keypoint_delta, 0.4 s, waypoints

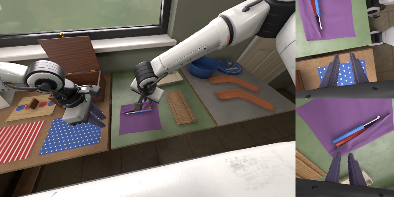R 2 429 322, 3 94 34, -88 -14 45, 18. L -204 410 191, 14 99 2, 16 0 -99, 28. Base. Head -10 52. Camera 495, 0 79 62, 100 0 0

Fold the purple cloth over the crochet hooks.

R512498516495509461500507484 L516506526500501503500500503 B500500500 E495498
